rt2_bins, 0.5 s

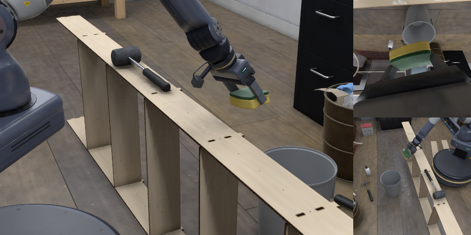R 526 -412 542, 41 -41 -81, 51 84 -16, 81. Camera -762 -752 1078, 84 36 -41, 38 -92 -1

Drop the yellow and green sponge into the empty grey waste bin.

0 198 87 112 122 132 131 69
